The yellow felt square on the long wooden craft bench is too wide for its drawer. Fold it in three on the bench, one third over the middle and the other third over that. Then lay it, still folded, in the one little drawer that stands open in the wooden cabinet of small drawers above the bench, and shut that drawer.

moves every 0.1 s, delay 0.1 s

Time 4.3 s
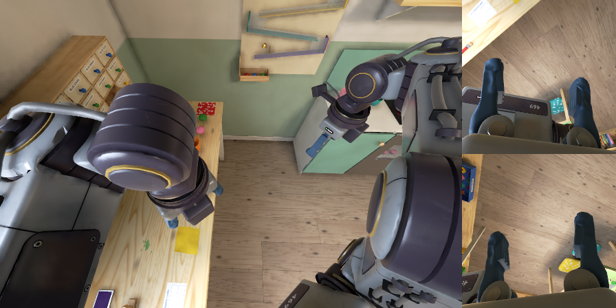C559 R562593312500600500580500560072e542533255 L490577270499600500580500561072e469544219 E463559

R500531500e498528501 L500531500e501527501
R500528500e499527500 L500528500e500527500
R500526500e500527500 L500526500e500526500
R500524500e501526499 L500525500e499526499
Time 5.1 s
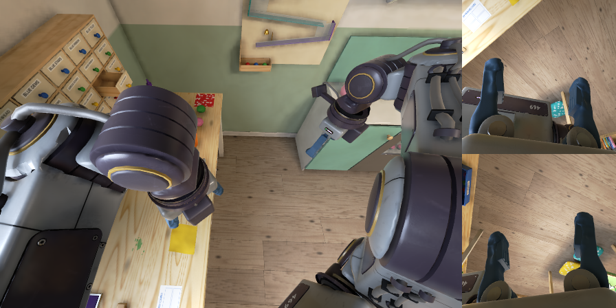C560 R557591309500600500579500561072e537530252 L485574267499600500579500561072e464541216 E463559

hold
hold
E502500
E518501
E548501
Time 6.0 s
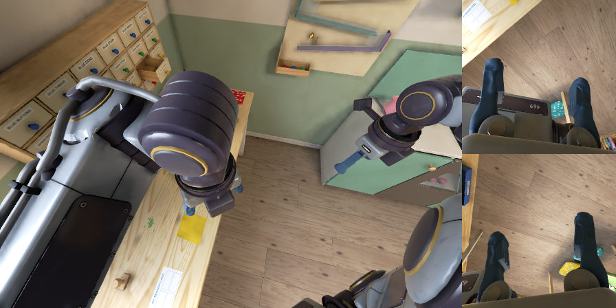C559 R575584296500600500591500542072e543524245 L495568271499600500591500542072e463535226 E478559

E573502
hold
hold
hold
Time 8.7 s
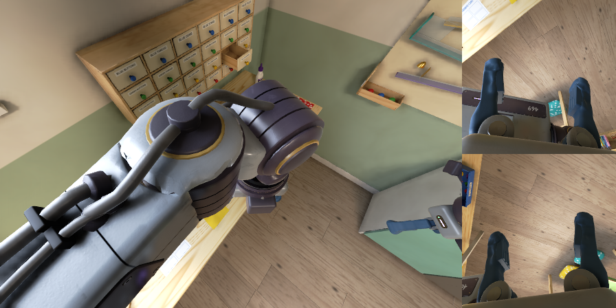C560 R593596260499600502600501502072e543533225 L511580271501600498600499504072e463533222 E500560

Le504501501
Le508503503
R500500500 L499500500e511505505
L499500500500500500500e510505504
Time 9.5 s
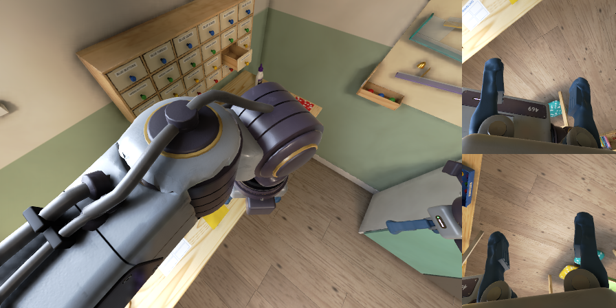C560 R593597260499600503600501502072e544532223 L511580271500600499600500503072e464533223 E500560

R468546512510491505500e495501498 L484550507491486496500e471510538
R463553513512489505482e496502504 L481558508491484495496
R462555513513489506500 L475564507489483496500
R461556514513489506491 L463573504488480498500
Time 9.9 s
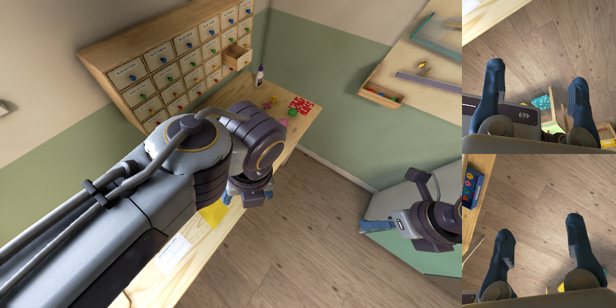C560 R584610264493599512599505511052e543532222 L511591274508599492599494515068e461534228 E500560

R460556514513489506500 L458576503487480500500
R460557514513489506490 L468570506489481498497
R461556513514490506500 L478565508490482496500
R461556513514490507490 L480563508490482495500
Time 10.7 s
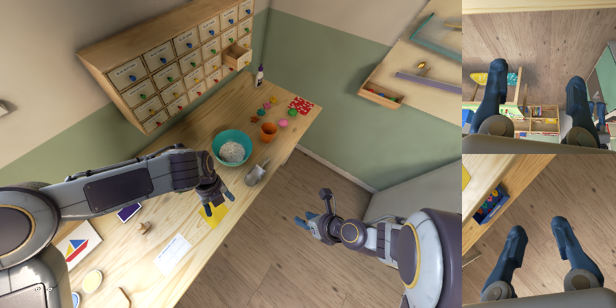C560 R557649273473589536591511540024e551545248 L493637279526592472582494557062e436560258 E500560

R456548496515488508505 L481562510490483495500
R457542490516487508511 L482561509490483495500
R459536483517486508500 L487557506492485496500
R459533477517486508516e551589516 L491551503494489497497
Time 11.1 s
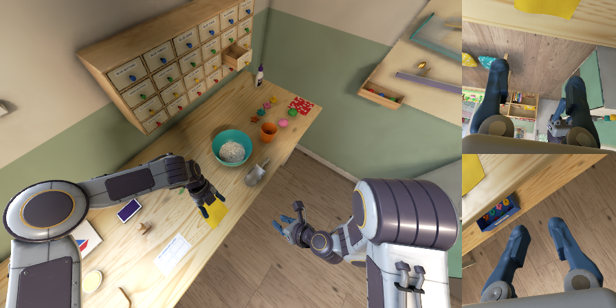C560 R542665273459579546583511555023e559566263 L487658283537587467569498573062e430576264 E500560

R460529473517486508500 L497546501497494498497
R461527471517487508506e556598486 L501541499499497499497
R463527474517487508500e548592474 L503534498
R466530479517488508500e535582469 L503525498501500500497
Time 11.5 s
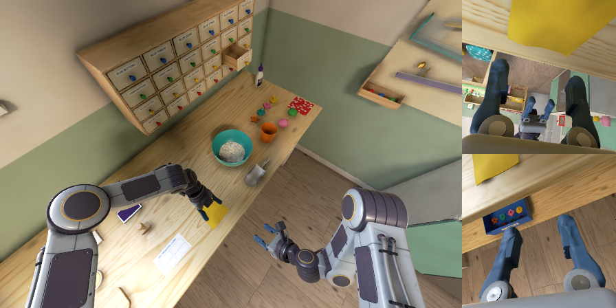C560 R527676264444565551571507570043e574596266 L485675283543584466561501579062e430589266 E500560

R470536490e511563474 L502514499
R473540499507496503500 L500506500
R480535505
R487526505
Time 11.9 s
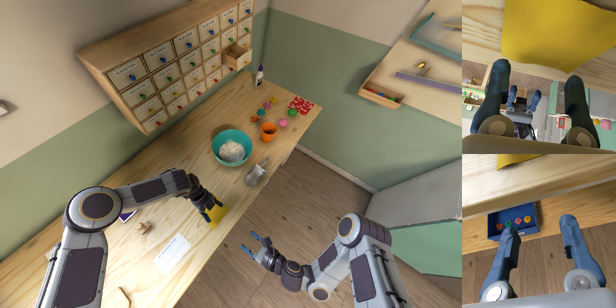C560 R516687259435554554563500577044e581620258 L486681283543584466561500579059e432593266 E500560

R494515504
L501500500
hold
hold
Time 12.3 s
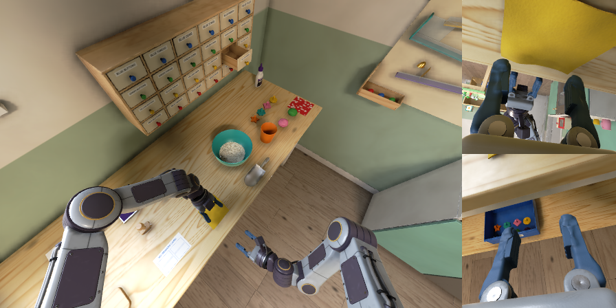C560 R513694261434553554563500577044e578624257 L486681283543584467561500579059e432593266 E500560

hold
L501503501
L501505502
L502507503
L502507503
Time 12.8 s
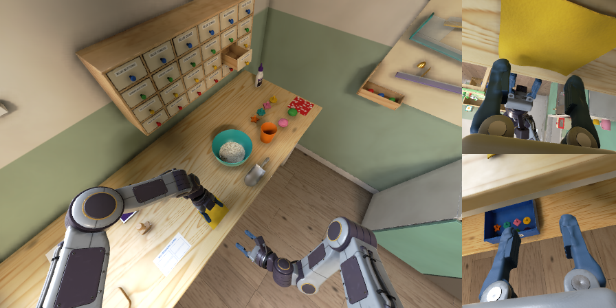C560 R513694261434553554563500577044e578624257 L486682283543584467561500579059e432594266 E500560

L501506502
hold
hold
hold
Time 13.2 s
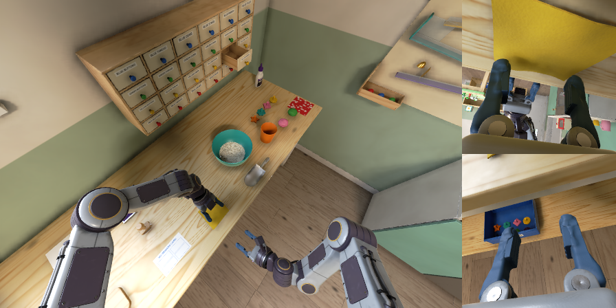C560 R512694261434553554563500577044e578624257 L486684284543584466561500579059e434596267 E500560

hold
L500501500
L500503500
L500505500
L500506500
L500507500
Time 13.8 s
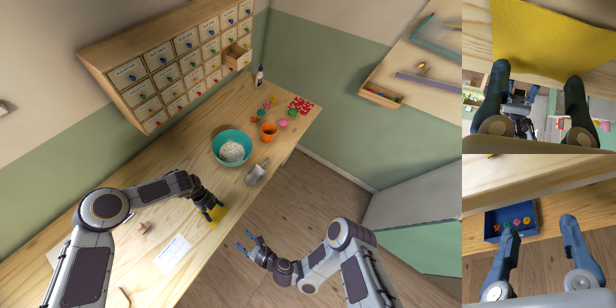C560 R513694261434553554563500577044e578624257 L486685284543584467561500579059e434596267 E500560

L500507500
L500507500
L500507500
L500507500
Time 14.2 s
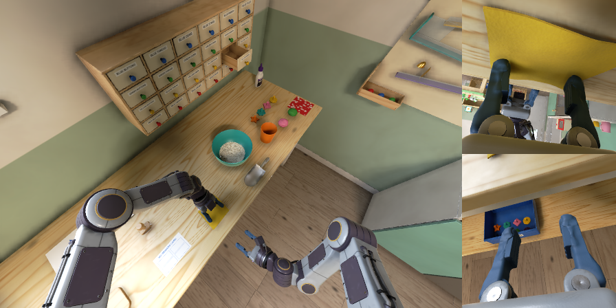C560 R513694261434553554563500577044e578624257 L486687284543584466561500579059e435598267 E500560

L500500500
hold
hold
hold
hold
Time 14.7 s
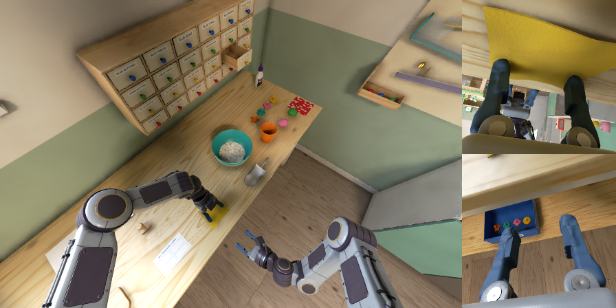C560 R512694261434553554563500577044e578624257 L486687284543584467561500579059e435598267 E500560

hold
R498500503 L502501498
R495500506 L506501495
R490499511 L511501491
R488499513 L517501487500501500500
R488499513 L520501484
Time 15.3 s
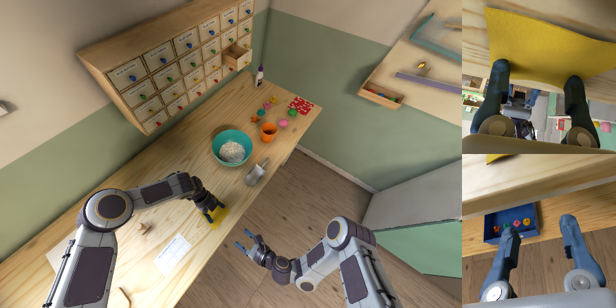C560 R511694263434553554563500577044e577624258 L488687283543584467561500579059e435598267 E500560

R491500510 L522501482
R495500506 L522501482
R498500502 L521501482500501500500
L519501484
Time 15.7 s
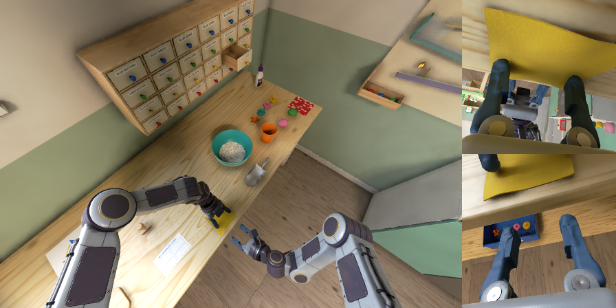C560 R507694266434553554563500578044e574622259 L495687278542584466562500578059e437598267 E500560

L514501487
L509501492
hold
hold
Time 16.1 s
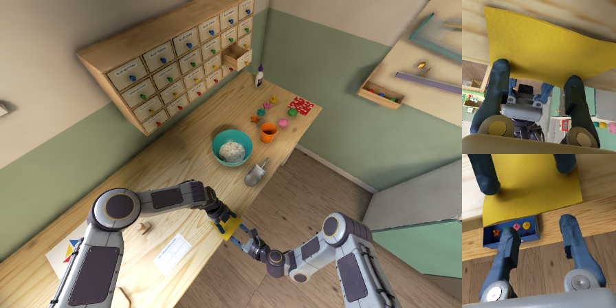C560 R507694267434553554563500577044e574622259 L500687273542584466563500578059e439599267 E500560

hold
hold
R497498502
R494494505
R493487505
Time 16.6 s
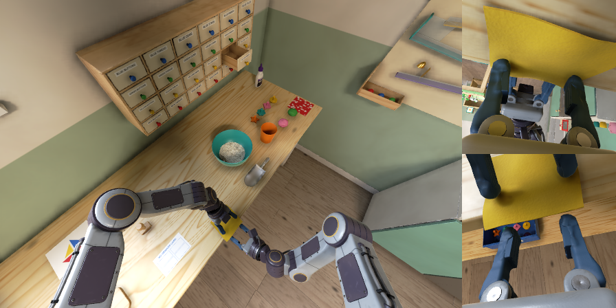C560 R507694267434553554563500577044e574622260 L500687273542584466563500578059e439599267 E500560

R495480504
R495478504
R493479506
R491483507
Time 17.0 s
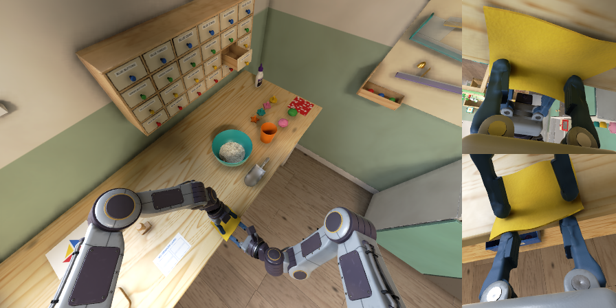C560 R505688268434553554563500577044e574617262 L500687273542584466563500578059e439599267 E500560

R492487506 L500501500
R495493504 L497499502
R497496502 L493496505
R496497503 L485495512
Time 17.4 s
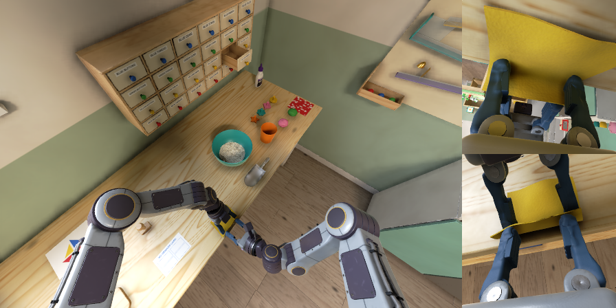C560 R503684270434553554563500577044e573613264 L500687273542584466563500578059e439599267 E500560

R493495506500500500490 L480496517
R489495509500500500490 L482501516
R488496511500500500490 L488505511
R488499510500500500490 L495506505
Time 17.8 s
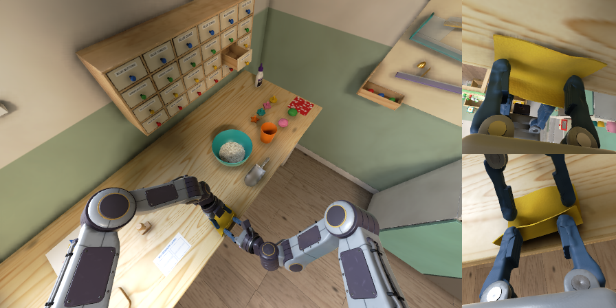C560 R500682273434553554563500577035e572611264 L494686278542584466563500578059e437597267 E500560

R491503507500500500490
R494506504500500500490
R497508502500500500490 L500501500500500500500
R500509500500500500490
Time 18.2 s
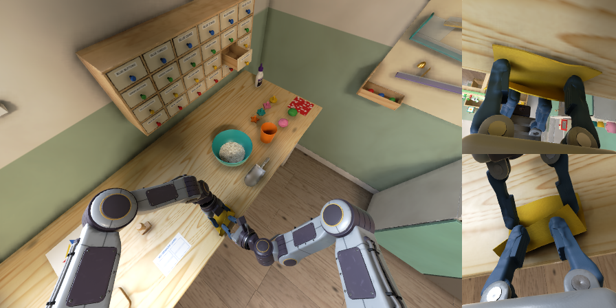C560 R497683275434553554563500577022e569610265 L493687279542584466563500578059e437598267 E500560

R501509499 L500500500
R502506499 L500495500499500499500
L500489498
L504482494499500498500
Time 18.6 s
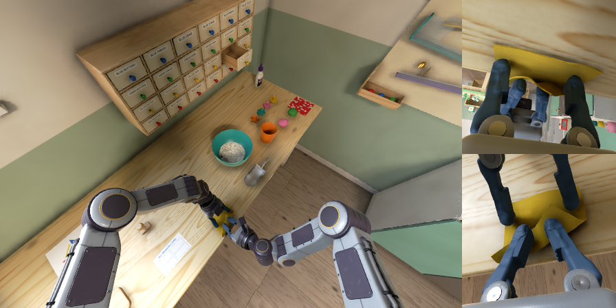C560 R497686275434553554563500577013e569613265 L493687279543583465563500578059e437598267 E500560

L509480490
L513488487501500501500
L514500486502500503500
L512510489503500504500
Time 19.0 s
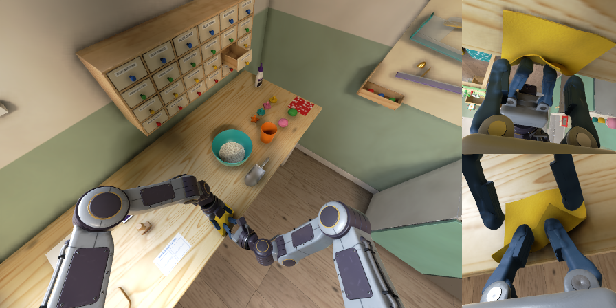C560 R497686275434553554563500577013e569613265 L496681276543583466563500578059e435594267 E500560

L507515493503500504500
L503515497
R500500499 L501513499501500502500
R503497497 L501508500501500501500
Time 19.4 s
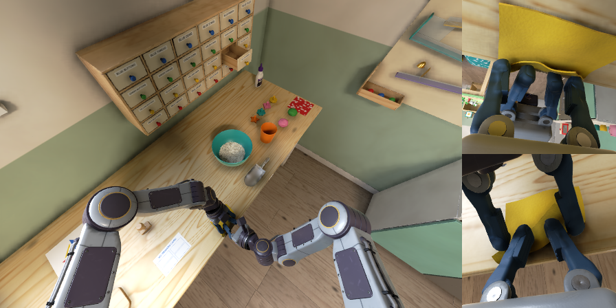C560 R497686275434553554563500577013e569613265 L499686273540586468563500578059e439596267 E500560

R508493493500500500504 L500505500501500501500
R518492486 L500502500503500503500
R527494479500500500512e521505493 L500502500505500506500
R532501474 L500502499508500510500
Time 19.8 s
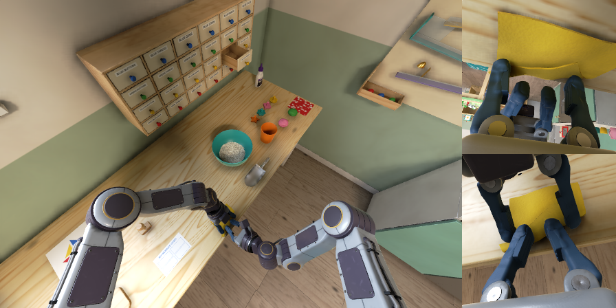C560 R501684272434553554563500577014e571612264 L499687273538588470563500578059e440597267 E500560

R532508474500500500521 L500502499511500514500
R526518478 L500502499513500517500
R519526484500500500512 L500502500514500518500
R513527489 L500502500514500519500
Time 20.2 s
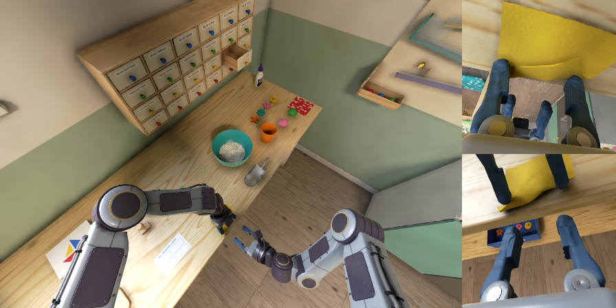C560 R511687264434553554563500578039e578617261 L499688273523595482563500578059e445593268 E500560

R509523493 L499502500514500518500
R505514496 L500502500512500515500
L500501500510500511500
L500501500506500507500
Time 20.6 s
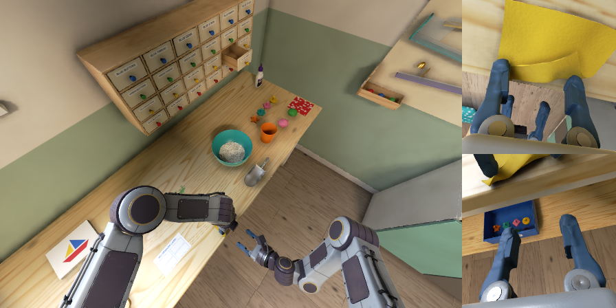C560 R514694261434553554563500578044e578623257 L499688273505600496563500578059e456590267 E500560

R500500500
hold
hold
hold
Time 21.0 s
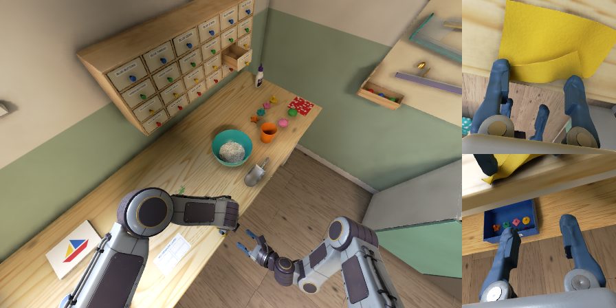C560 R514694261434553554563500578044e578624257 L499688273500600500563500578059e460589266 E500560

L501496500499500499500
L501490499498500497500
L501484499495500493500
L500481500492500490500
L499482502489500487500
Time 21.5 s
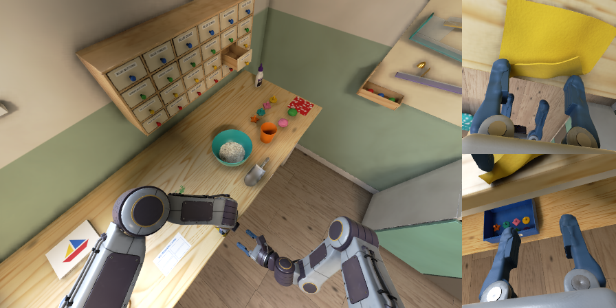C560 R514694261434553554563500578044e578624257 L499685273503600497563500578059e458587267 E500560

L499483502487500485500
L498486504486500483500
L497488505486500482500
L494492506486500482500
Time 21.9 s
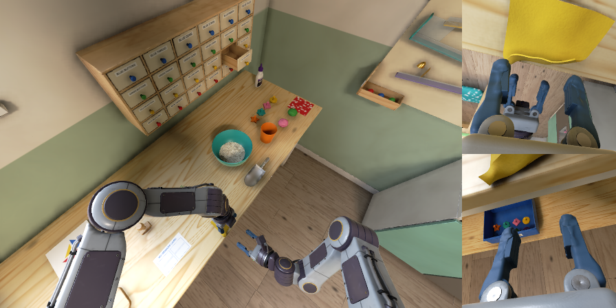C560 R514694261434553554563500578044e578624257 L499679274519597484563500578059e447586268 E500560

L492495507486500483500
L492498507489500486500
L493499506492500490500
L495500504495500494500
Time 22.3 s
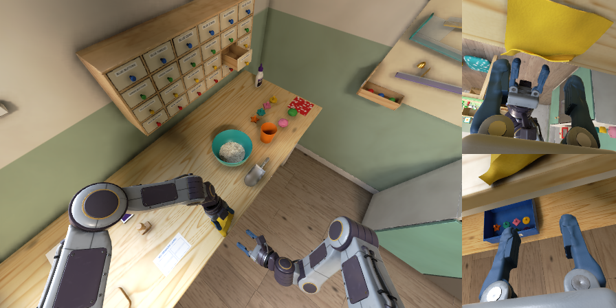C560 R514694261434553554563500578044e578624257 L497677276538587469563500578059e437589267 E500560

hold
hold
hold
L500500500502503500500
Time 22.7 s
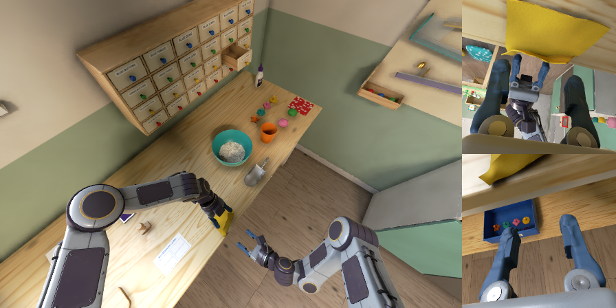C560 R514694261434553554563500578044e578624257 L495677277542584466563500578059e435591267 E500560

L500501500504507500491
L498501500507514500500
L497502501511521500479
L495502502516530501500
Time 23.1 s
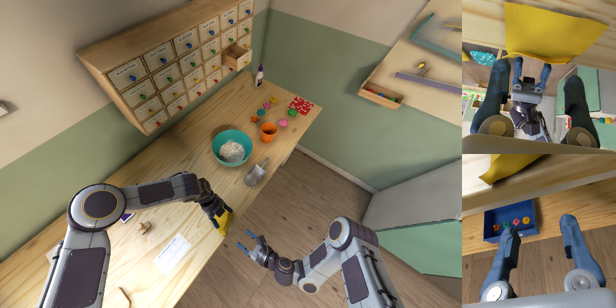C560 R514694261434553554563500578044e578624257 L495677277540585466568497573058e436590267 E500560

L495503502520538501474
L494503502522543501500e525480499
L493503503524546500479e521481498
L493503503524546500500
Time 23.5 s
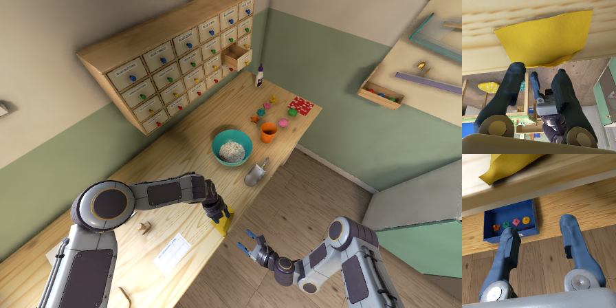C560 R514694261434553554563500578044e578624257 L493678278527592471591485538026e443584267 E500560

L494503503523544501489
L496503503520539501500
L497503503517533501500
L497509502512522502500
